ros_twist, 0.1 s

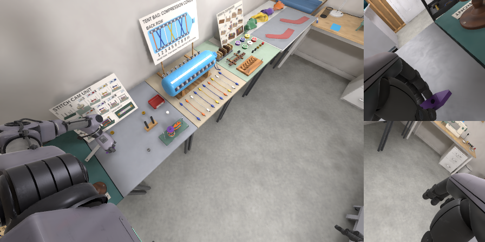R 455 -425 329, 0 0 -100, 100 0 0, 96, tips 15 -12 123, 26 105 124, 5 106 125, -16 106 122, -40 102 103. L 57 557 43, 0 1 -100, -1 100 1, 13, tips 15 -32 124, 22 -61 126, 5 -60 126, -12 -42 56, -28 -40 51. Base. Head 45 62. Camera 205 45 916, 33 33 -88, 71 -71 0

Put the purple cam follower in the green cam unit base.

right_twist: {linear: {x: 0.000, y: 0.000, z: 0.000}, angular: {x: 0.00, y: 0.00, z: 0.00}}
right_gripper: {position: 0.096}
right_thumb: {thumb_x: 0.000, thumb_y: 0.000, thumb_z: 0.000}
right_index: {index_x: 0.000, index_y: 0.000, index_z: 0.000}
right_middle: {middle_x: 0.000, middle_y: 0.000, middle_z: 0.000}
right_ring: {ring_x: 0.000, ring_y: 0.000, ring_z: 0.000}
right_little: {little_x: 0.000, little_y: 0.000, little_z: 0.000}
left_twist: {linear: {x: 0.147, y: -0.099, z: 0.042}, angular: {x: 0.00, y: 0.00, z: 0.00}}
left_gripper: {position: 0.000}
left_thumb: {thumb_x: 0.000, thumb_y: 0.000, thumb_z: 0.000}
left_index: {index_x: 0.000, index_y: 0.000, index_z: 0.000}
left_middle: {middle_x: 0.000, middle_y: 0.000, middle_z: 0.000}
left_ring: {ring_x: 0.000, ring_y: 0.000, ring_z: 0.000}
left_little: {little_x: 0.000, little_y: 0.000, little_z: 0.000}
cmd_vel: {linear: {x: 0.000, y: 0.000}, angular: {z: 0.00}}
head: {pan: 0.00, tilt: 0.00}
